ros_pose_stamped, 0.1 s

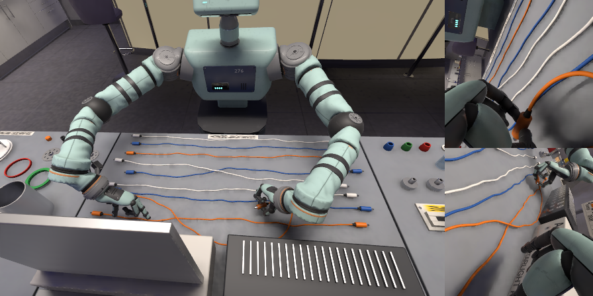R 622 -254 57, 25 0 -97, 2 100 0, 61, tips 13 -11 103, 13 89 104, 5 37 62. L 560 108 27, 17 -38 -91, 91 40 0, 5, tips 15 -25 91, 16 -48 92, 6 -37 56. Base. Camera 857 60 634, -65 -10 -75, -8 99 -6
right_pose: {position: {x: 0.6222, y: -0.2535, z: 0.0570}, orientation: {x: 0.010, y: 0.992, z: 0.001, w: 0.128}}
right_gripper: {position: 0.0611}
right_thumb: {thumb_x: 0.0128, thumb_y: -0.0108, thumb_z: 0.1032}
right_index: {index_x: 0.0128, index_y: 0.0890, index_z: 0.1038}
right_middle: {middle_x: 0.0047, middle_y: 0.0370, middle_z: 0.0622}
left_pose: {position: {x: 0.5600, y: 0.1079, z: 0.0271}, orientation: {x: 0.533, y: 0.819, z: -0.117, w: 0.178}}
left_gripper: {position: 0.0049}
left_thumb: {thumb_x: 0.0147, thumb_y: -0.0252, thumb_z: 0.0910}
left_index: {index_x: 0.0156, index_y: -0.0478, index_z: 0.0916}
left_middle: {middle_x: 0.0056, middle_y: -0.0375, middle_z: 0.0557}
base: {forward: 0.0000, left: 0.0000, turn_left: 0.000}

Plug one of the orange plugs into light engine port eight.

right_pose: {position: {x: 0.6225, y: -0.2536, z: 0.0568}, orientation: {x: 0.010, y: 0.992, z: 0.001, w: 0.128}}
right_thumb: {thumb_x: 0.0133, thumb_y: -0.0107, thumb_z: 0.1035}
right_index: {index_x: 0.0132, index_y: 0.0892, index_z: 0.1041}
right_middle: {middle_x: 0.0047, middle_y: 0.0371, middle_z: 0.0622}
left_pose: {position: {x: 0.5609, y: 0.1087, z: 0.0366}, orientation: {x: 0.493, y: 0.844, z: -0.108, w: 0.183}}
left_gripper: {position: 0.0000}
left_thumb: {thumb_x: 0.0149, thumb_y: -0.0281, thumb_z: 0.0902}
left_index: {index_x: 0.0162, index_y: -0.0446, index_z: 0.0900}
left_middle: {middle_x: 0.0057, middle_y: -0.0375, middle_z: 0.0551}
